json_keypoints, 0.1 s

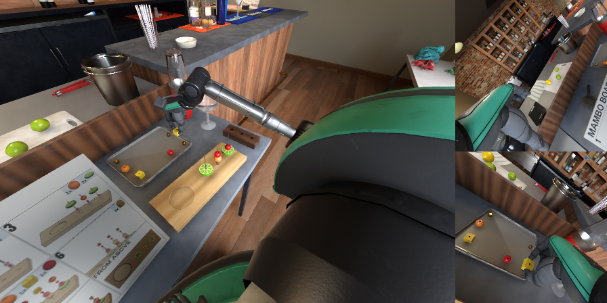R 524 -238 123, -2 6 -100, 99 14 -1, 8, tips 15 31 125, 15 64 126, 7 45 65, -10 42 58, -21 41 52. L 320 422 454, 35 10 -93, -91 28 -31, 96, tips 15 12 123, 21 -106 124, 4 -106 125, -13 -107 122, -28 -104 102. Base. Head -43 46. Camera 78 -55 508, 48 -47 -74, -68 -73 3
{"right": {"points": [526.6, -245.2, 242.5, 510.5, -239.8, 122.9, 538.2, -235.9, 122.6], "thumb": [15.1, 31.5, 124.8], "index": [15.3, 64.3, 125.7], "middle": [6.9, 44.7, 64.9], "ring": [-10.3, 41.8, 57.8], "little": [-21.4, 40.8, 52.3]}, "left": {"points": [278.6, 409.9, 565.7, 267.3, 438.3, 436.0, 372.9, 406.0, 471.6], "thumb": [15.1, 12.0, 123.1], "index": [21.1, -105.7, 124.2], "middle": [4.0, -106.2, 125.3], "ring": [-12.5, -106.9, 121.5], "little": [-28.1, -104.4, 102.2]}, "base": [0.0, 0.0, 0.000], "head": [-0.746, 0.798]}

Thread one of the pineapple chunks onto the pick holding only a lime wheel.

{"right": {"points": [498.7, -245.1, 258.2, 484.2, -241.5, 138.7, 503.2, -235.3, 138.2], "thumb": [15.8, 38.4, 123.3], "index": [16.2, 57.1, 124.0], "ring": [-9.6, 41.4, 57.9], "little": [-21.0, 40.8, 52.3]}, "left": {"points": [278.5, 409.9, 565.7, 267.3, 438.4, 436.0, 372.9, 406.1, 471.7]}, "base": [0.0, 0.1, 0.000]}
